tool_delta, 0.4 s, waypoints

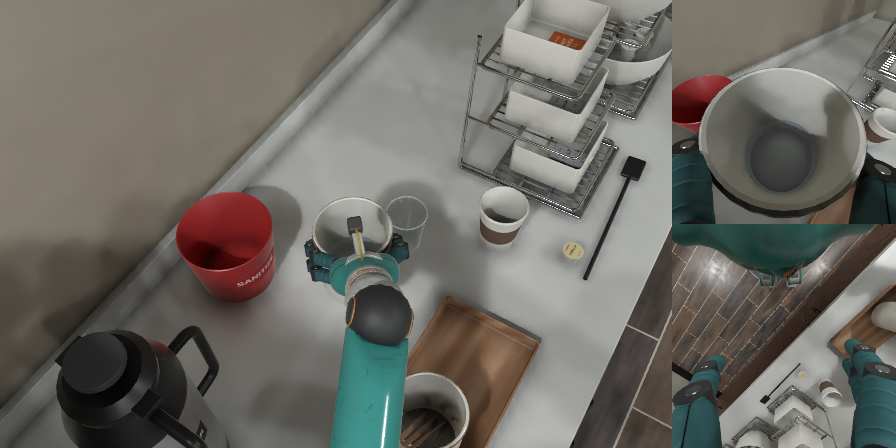R 476 646 375, 0 100 0, -98 0 -19, 126, tips 0 -75 146, 12 74 147, -12 74 147. L -27 789 523, -13 59 79, 99 0 16, 101, tips 0 58 147, 12 -61 149, -12 -59 147. Camera 1016, -6 81 58, 100 7 0

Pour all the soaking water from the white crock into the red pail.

R500499500500500500500 L530409505527498495485t500469499i500508502m500534500
